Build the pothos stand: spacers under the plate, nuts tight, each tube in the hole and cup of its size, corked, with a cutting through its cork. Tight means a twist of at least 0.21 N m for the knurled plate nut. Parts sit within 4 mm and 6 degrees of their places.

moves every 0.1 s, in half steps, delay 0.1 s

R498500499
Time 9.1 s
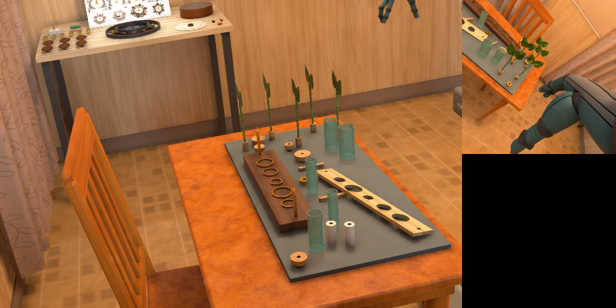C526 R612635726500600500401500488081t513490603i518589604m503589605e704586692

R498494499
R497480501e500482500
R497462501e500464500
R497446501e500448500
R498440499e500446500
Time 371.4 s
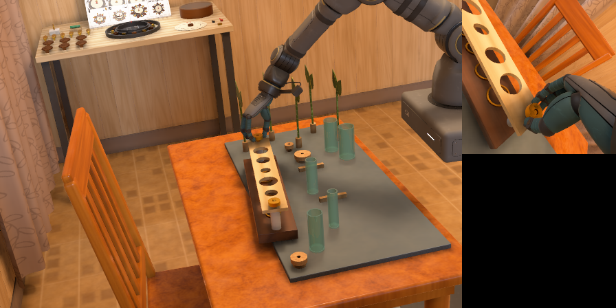C526 R499685652500600499407500464022t512521604i518556605m503556605e575587638

R498500500502552500500
R500500500502552500500t502507499i499495499m501496499
R500500500500552500500
R498500500500550500500
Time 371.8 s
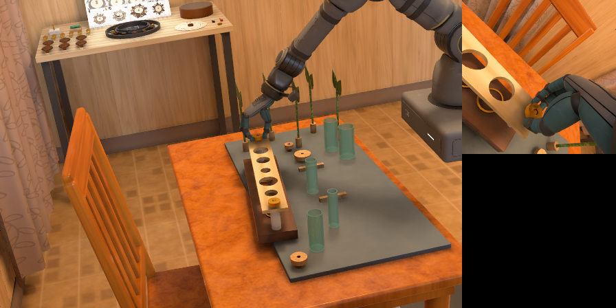C526 R498685652500600500400500495021t512521604i518555605m503555605e577584634

R500500500500548500500t502508499i499494499
R500500500500544500500t502509498
R500500498500540500500
R498500498500538500500t502508498i500494498
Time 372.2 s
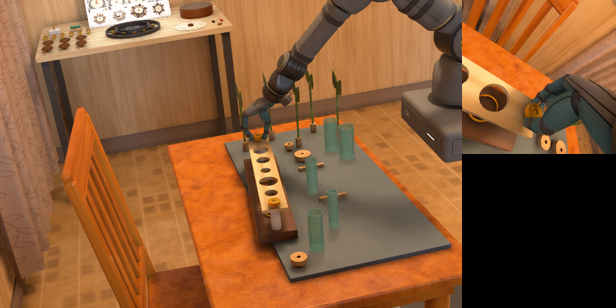C526 R498685653500600500403500524021t513522604i517555605m504555605e577584628

R498500498500538500500
R498500498500540500500
R498500500502542500500
R498500500502544500500
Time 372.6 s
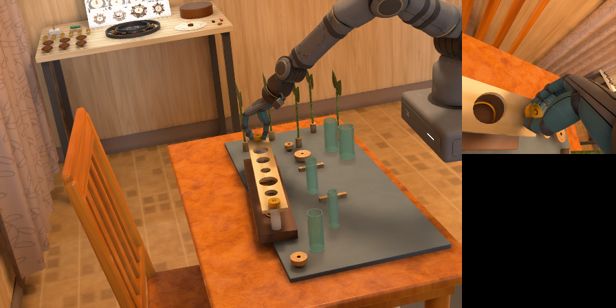C526 R498685653500600499411500546021t512521604i518555605m504555605e577591613

R498500498502546500500
R500502498500548500500
R500502498500550500500
R500502500500552500500
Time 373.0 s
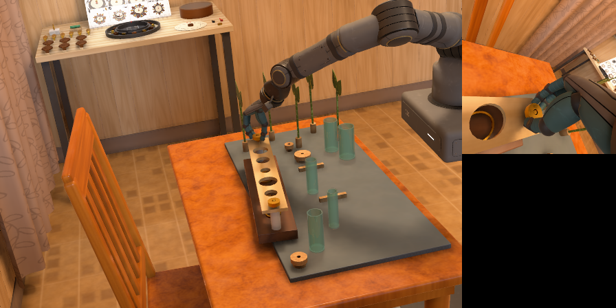C526 R498685653499600500426500568021t512521604i518555605m504555605e578604598

R500502500502552498500t504509498
R500502500502552498500
R500502500500552498500
R500502500500554500500
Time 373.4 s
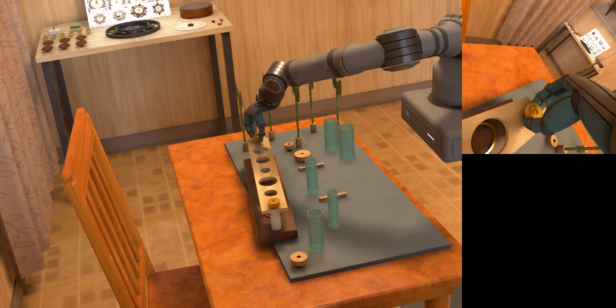C526 R498685653500600500450500587021t513521604i518555605m504555605e579617593

R500502500500554500500
R500502500500554498500
R500502500500552498500e475534528
R500502500500552498500
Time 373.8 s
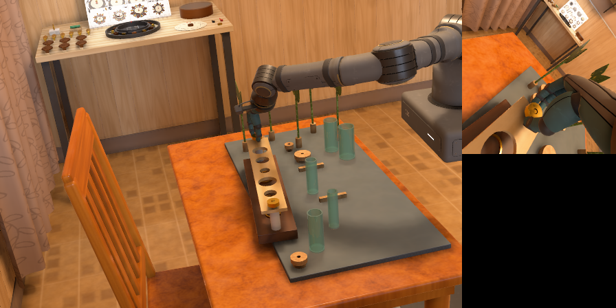C526 R498685653499600501480499598021t513522604i518556605m504555605e576624595

R502502500500550500500
R500500500500546500500
R502500500498538498500
R500500500498526498500
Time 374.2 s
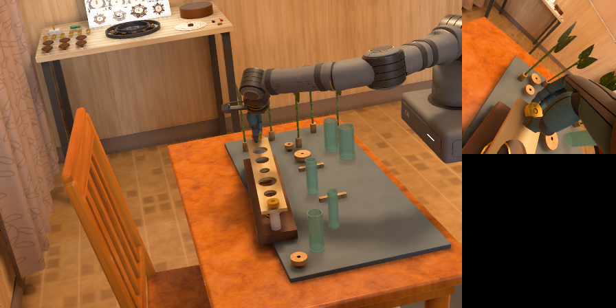C526 R498685653499600501510499599021t514522604i518556605m504555605e572628601

R500500500498516498500
R500500500500508500500t501507499i499494499
hold
hold
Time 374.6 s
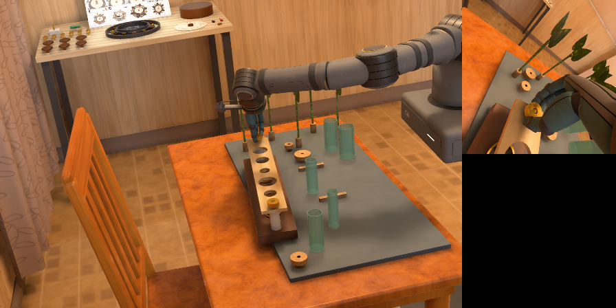C526 R498685653500600501523499597021t514522604i518556605m504555605e569628605

hold
Rt501506499i500495499m500497499
Rt500502500i500498500m500499500
Rt500499500i500501500m500501500
Rt500499500i500501500m500501500
Rt500498500i500502500m500502500
Rt500497500i500502500m500502500
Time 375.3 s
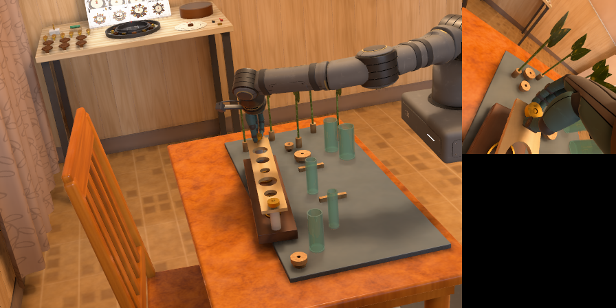C526 R498685652500600501523499597024t513521605i518558606m504557606e569628605

Rt500494500i500506500m500507500
Rt500489500i500510500m500513499
Ri500509500m500513499
Rm500507500
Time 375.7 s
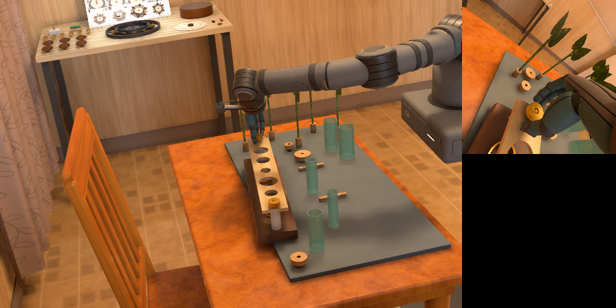C526 R498685652500600501523499597041t513513605i518566606m504567605e569629605

Rm500501500
R500500502
Rt499500500
R500500502500494500500
R500498502500486500500
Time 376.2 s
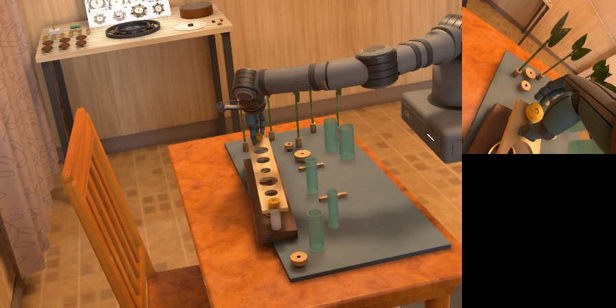C526 R498685652500600501523499597048t513509605i518569606m504570605e569629605

R500498502500474500500
R500498502500462500500
R500498502500450500500e528488456
R502498500500440500500e533482452
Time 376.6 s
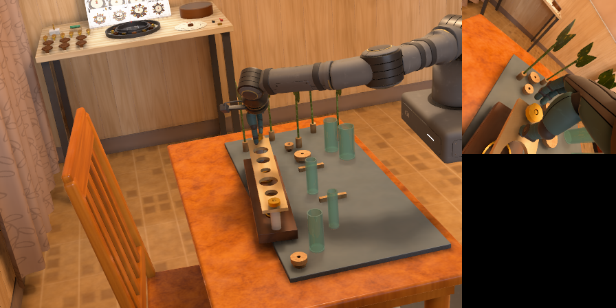C526 R498685653500600500507500600048t512509605i518569606m504570605e572627602

R502498500500434500500e534476456
R502498500500434500500
R500498502500434500500
R500498502500434500500
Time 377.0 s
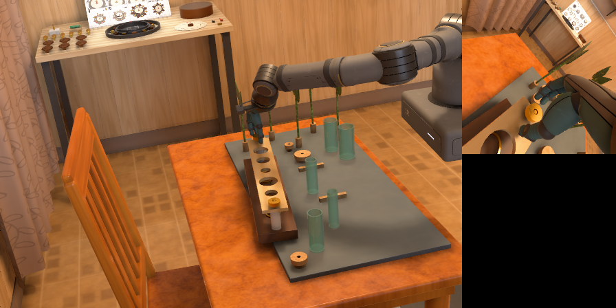C526 R498685652500600500469500595048t512509605i518569606m504570605e577623594

R500500502500432500500
R502500502500432500500
R500500502500434500500
R500500502500438500500e493400565
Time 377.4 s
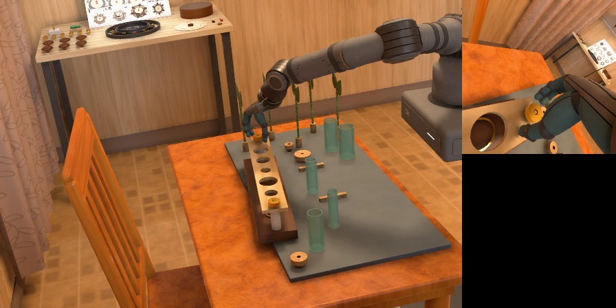C526 R498685653500600500434500575048t512509605i518569606m504570605e579611595

R500500502500440500500e491402586
R502498502500444500500
R502496502500444500500
R500496500500446500500
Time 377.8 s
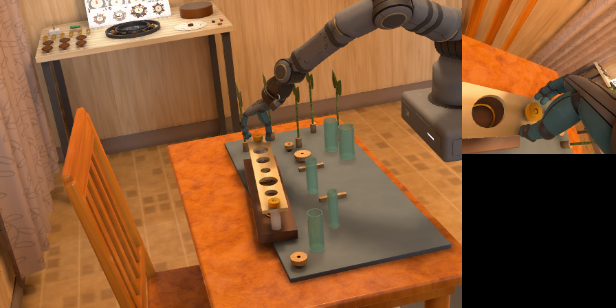C526 R498685653500600500412500547048t512509605i518569606m504570605e577594608

R500496500500444500500
R498494500500442500500
R500496500500438500500
R500498500500434500500
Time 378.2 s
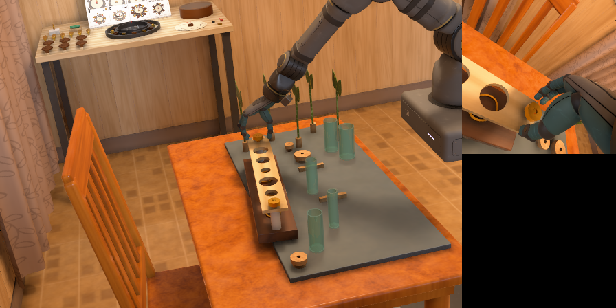C526 R498684653500600500401500516048t512509605i518569606m504570605e577584628

R500500502500432500500t500505500i500498500m500498500e488512531
R501500504498432500500t500502500i500499500
R501500504498432500500t500503500i500498500
R502502502498432500500t501507499i500495499m500497499
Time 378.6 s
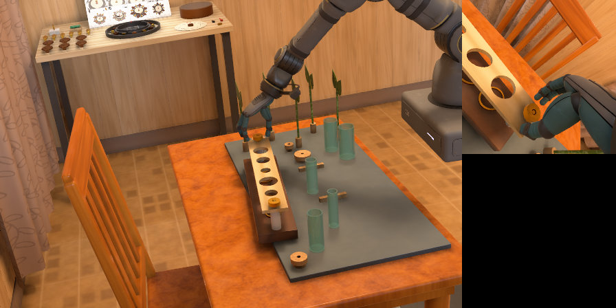C526 R498684653500600500403500476044t512512605i518568606m504569605e576585635

R502502500500434500500t500501500i500499500m500499500
R502504500500434498500t500505500i500497500m500497500
R500502500500440498500t500499500i500499500m500498500
R500504502500448498500t500502500i500497500m500499500
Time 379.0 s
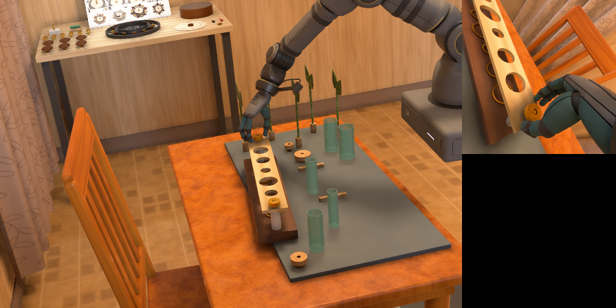C526 R499685653500600500420500440037t513516605i518565606m504566605e573589640

R500502500500462500500t500499500i500499500m500499500
R500502500500474500500t500499500
Rm500499500
hold
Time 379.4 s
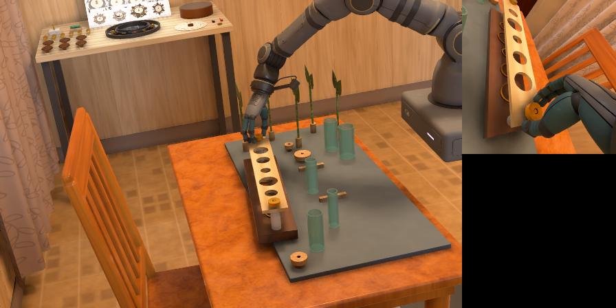C526 R499685653500600500436500423036t513515604i518563606m504565605e570594643

hold
Rt500503500i500497500m500498500
Rt500505500i500494500m500496500
Rm500496500
Rt500504500i500494500m500496500
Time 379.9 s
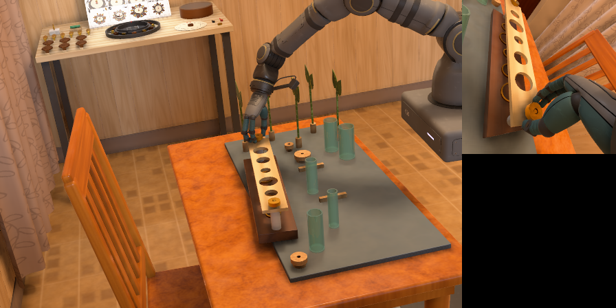C526 R499685653500600500436500423030t513518604i518559606m504562605e570595644

Rt500504500i500494500m500496500
Rt500504500i500494500m500496500
Rt500499500i500499499m500496500
Ri500500499m500496500
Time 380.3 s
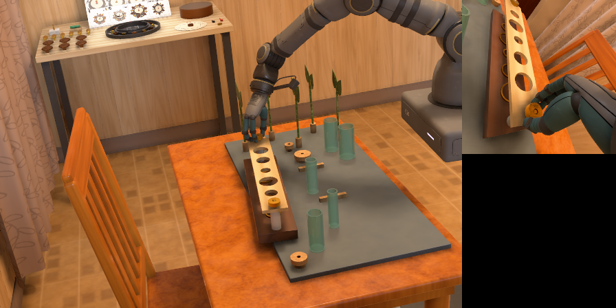C526 R499685653500600500436500423023t513520605i518556606m504556605e570595644

Rm500496500
Rt500502500i500498500m500501500
Rt500507499i500495499m500499499
Rt501511498i499493498m500498499
Rm500497499
Ri499493498m500496499
R500498502500502500500t500509498
R500498502500506500500
R500498502500514500500m500497499
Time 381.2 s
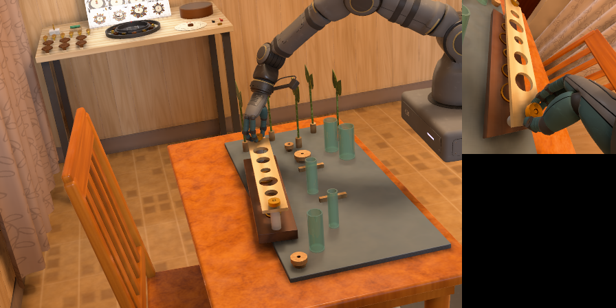C526 R499685653500600500436500423021t513522605i517555605m504555605e570595644

R500498500500526500500
R500500500500536500500
R500500500500544500500e514476479
R500500500500550500500e513476475
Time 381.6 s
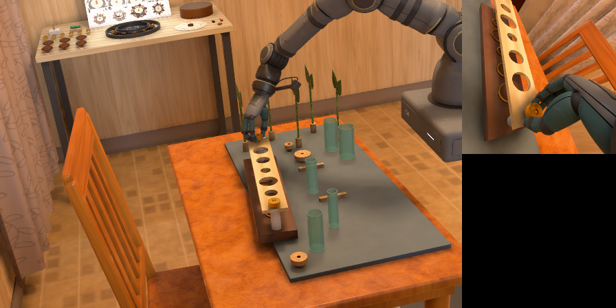C526 R499685652500600500427500432021t512522604i517555605m503555605e571592642

R500500500500552500500
R500500502500552500500
R500498502500552500500
R500500502500552500500
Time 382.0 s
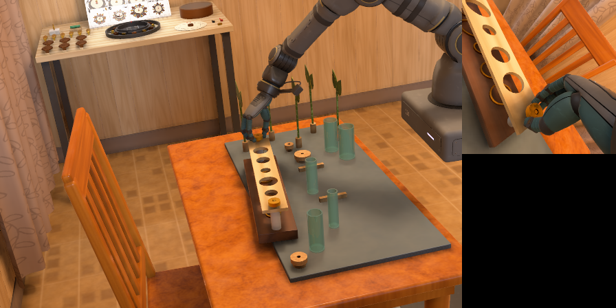C526 R499685652500600500410500457021t512522604i517555605m503555605e574588638

R500500502500552500500
R500500502500552500500
R500498502500552500500
R500498502500552500500
